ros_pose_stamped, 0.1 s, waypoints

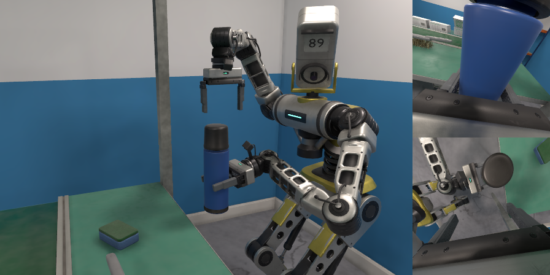R 407 19 321, -1 0 -100, 100 -3 -1, 110. L 480 89 109, 98 2 -18, 2 -100 -1, 73. Camera 854 935 476, -38 -89 -24, -92 39 -1
right_pose: {position: {x: 0.4072, y: 0.0185, z: 0.3213}, orientation: {x: -0.718, y: -0.696, z: 0.001, w: 0.004}}
right_gripper: {position: 0.1100}
left_pose: {position: {x: 0.4798, y: 0.0893, z: 0.1087}, orientation: {x: -0.767, y: -0.008, z: -0.642, w: 0.010}}
left_gripper: {position: 0.0725}

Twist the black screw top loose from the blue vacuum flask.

right_pose: {position: {x: 0.4290, y: 0.0082, z: 0.3219}, orientation: {x: -0.746, y: -0.666, z: 0.000, w: 0.000}}
left_pose: {position: {x: 0.4533, y: 0.0167, z: 0.0963}, orientation: {x: -0.766, y: 0.033, z: -0.641, w: -0.027}}
left_gripper: {position: 0.0624}
